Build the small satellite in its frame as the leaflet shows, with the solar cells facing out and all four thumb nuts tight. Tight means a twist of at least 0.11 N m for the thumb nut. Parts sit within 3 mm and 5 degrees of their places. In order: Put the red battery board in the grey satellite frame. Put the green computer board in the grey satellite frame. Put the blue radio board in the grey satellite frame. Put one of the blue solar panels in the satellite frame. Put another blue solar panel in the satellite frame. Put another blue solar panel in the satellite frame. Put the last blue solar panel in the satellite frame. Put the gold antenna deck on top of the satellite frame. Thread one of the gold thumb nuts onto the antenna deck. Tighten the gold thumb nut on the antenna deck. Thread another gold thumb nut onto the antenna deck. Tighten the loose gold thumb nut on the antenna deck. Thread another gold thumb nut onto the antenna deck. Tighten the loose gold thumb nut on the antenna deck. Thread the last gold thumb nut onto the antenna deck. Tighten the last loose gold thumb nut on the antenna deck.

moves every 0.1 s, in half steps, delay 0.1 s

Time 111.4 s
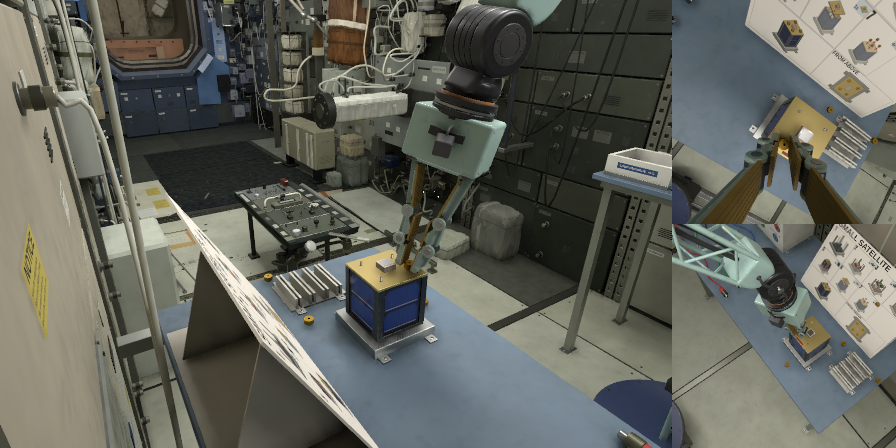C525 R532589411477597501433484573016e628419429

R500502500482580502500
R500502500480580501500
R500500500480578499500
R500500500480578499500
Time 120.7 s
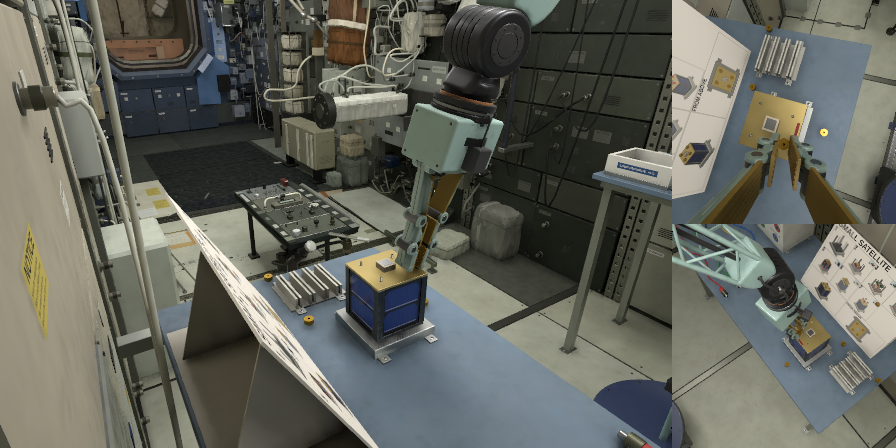C525 R532589411477597501583520553016e628419429

R500500500488558502500
R500500500488556502500
R500500500484554500500
R500500500482556500500
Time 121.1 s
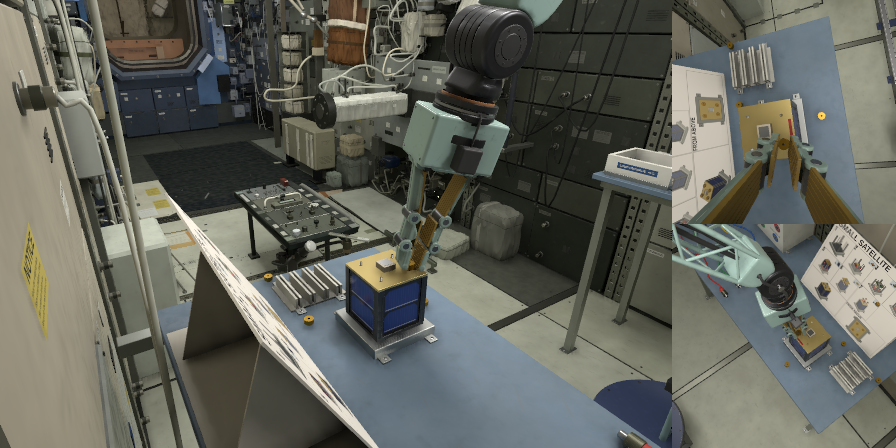C525 R532589411477597502597523512017e628419428

R500502500486556502500
R500502500488550502500
R500502500494530501500
hold
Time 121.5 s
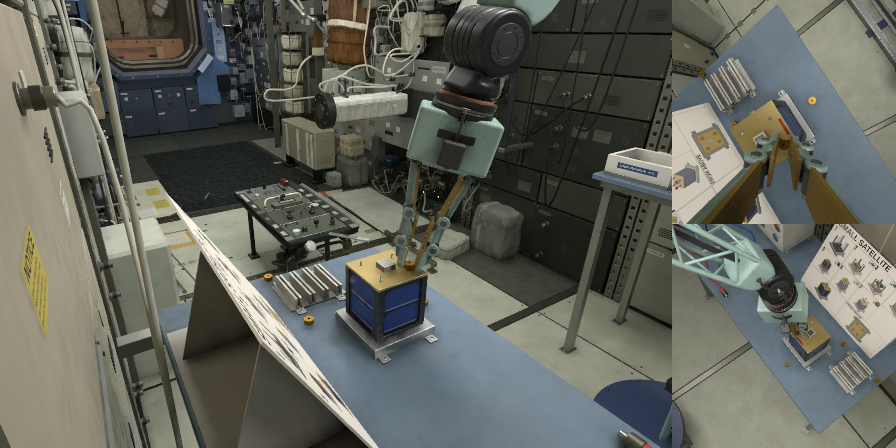C525 R532589411477597501593522471017e628419429

hold
R500502500500498500510
hold
hold
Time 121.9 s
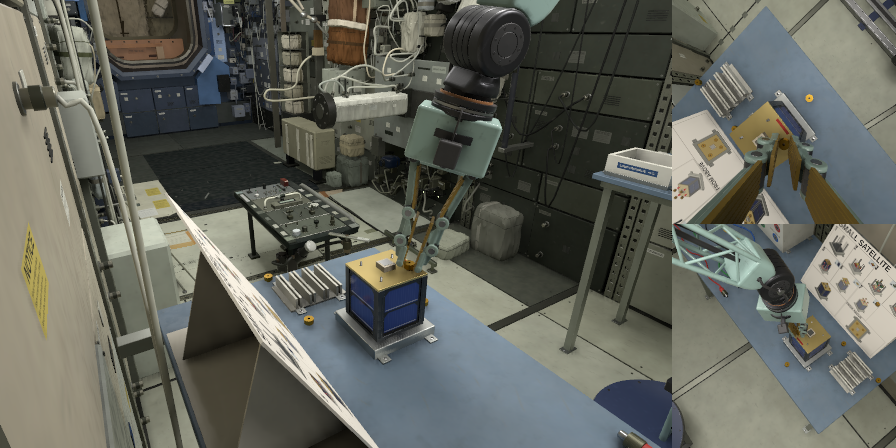C525 R532589411477597501593522471017e628419429

hold
hold
hold
R505480507502490498503
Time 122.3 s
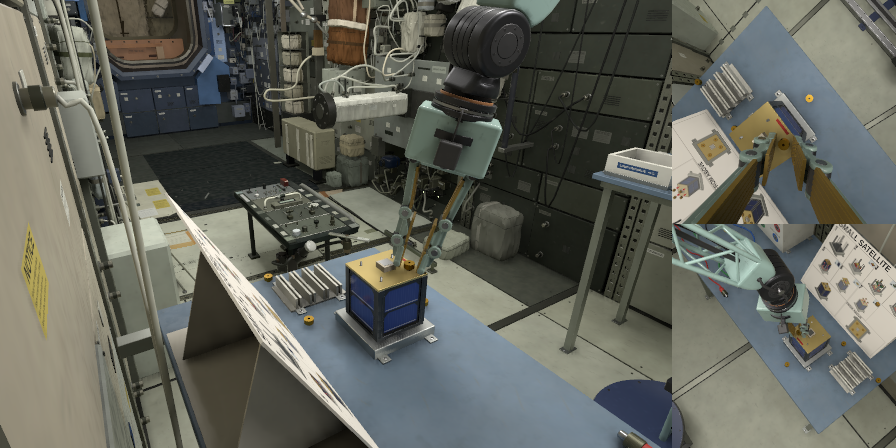C525 R532589411477597501593522472029e628419429

R510464517503478494500
R518470530507462489500
R521492536508450485500
R521502540508444483500
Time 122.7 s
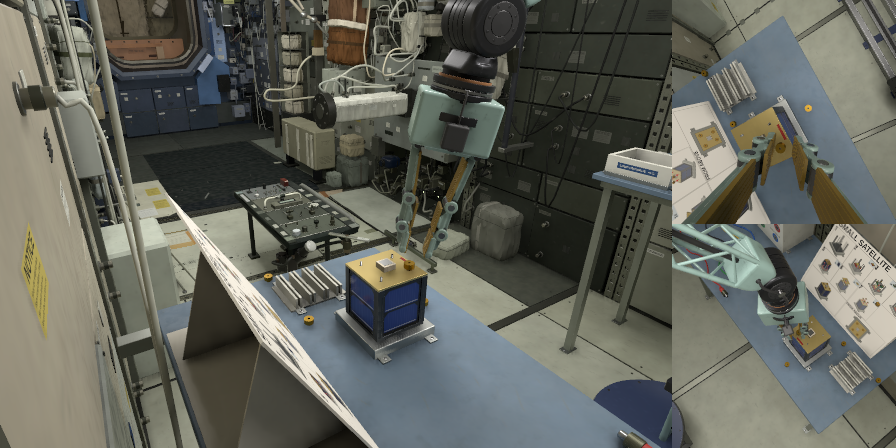C525 R536584416483599500599517498030e631416433

R524500543508442481500
R524506541506440481500
R521516536504436483500
R518526530504430487500
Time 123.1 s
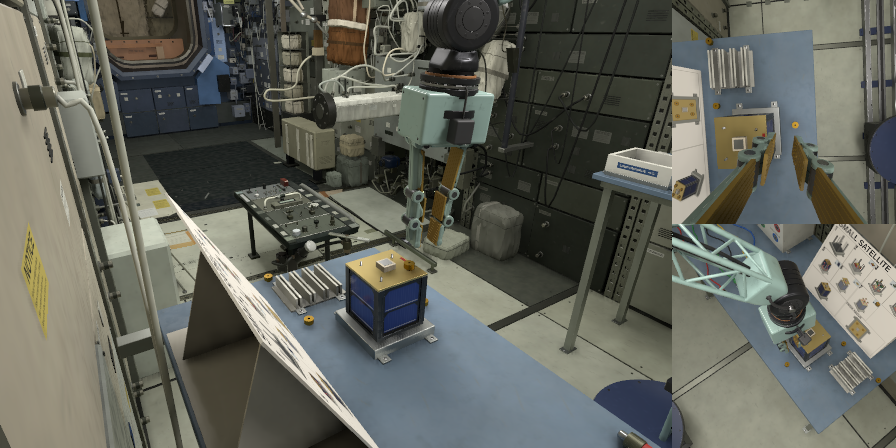C525 R541586426496600499587504550030e628418438

R512542519503426492500
R507552511501426496500
R503560506502426498500
R500564502502424500500
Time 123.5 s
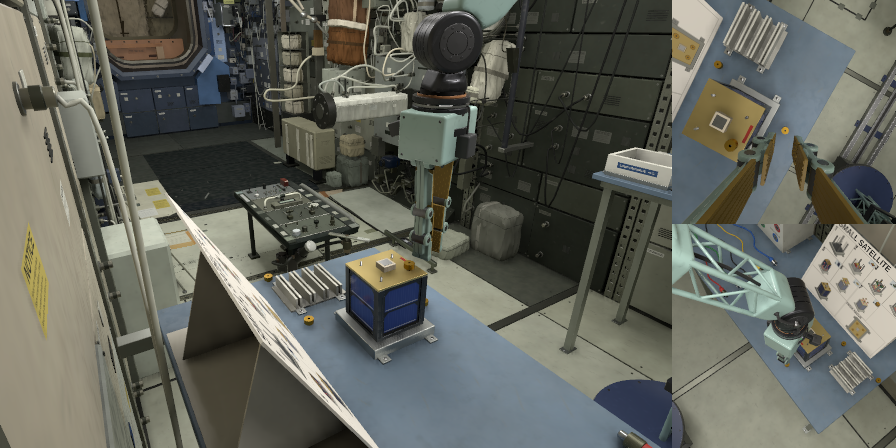C525 R542598428500600500546500589030e621424439

R500562498500426500500
R502558498500430500500
R500550500500442502500
R500542500500456502500
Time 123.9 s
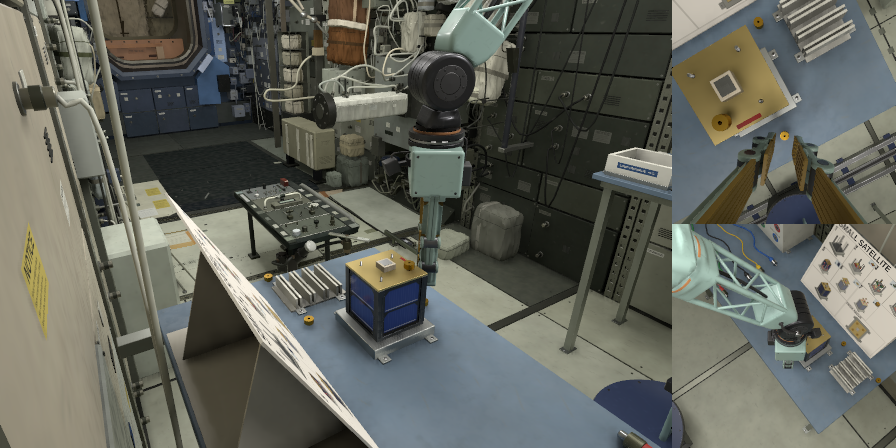C525 R542609428501600500503500600030e614431438

R500534500500470502500
R500532500500484502500
R500518500500494502500
hold
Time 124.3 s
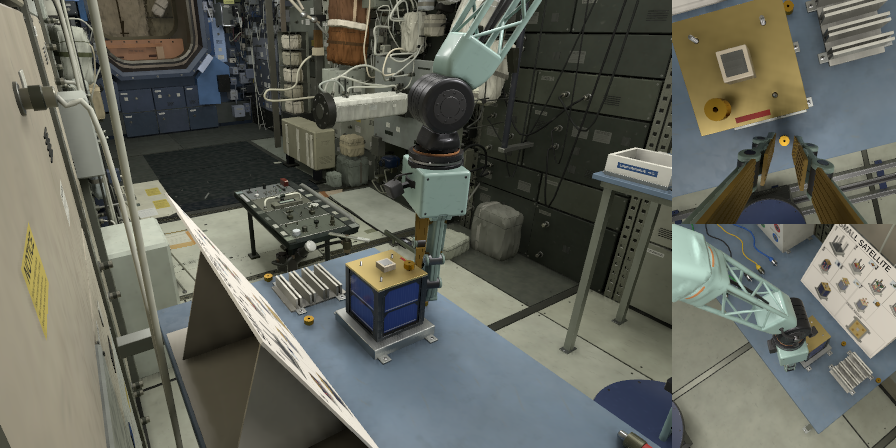C525 R542615428500600500487500599030e611435438

R500498500
hold
R500502500
R500512500
R500524502
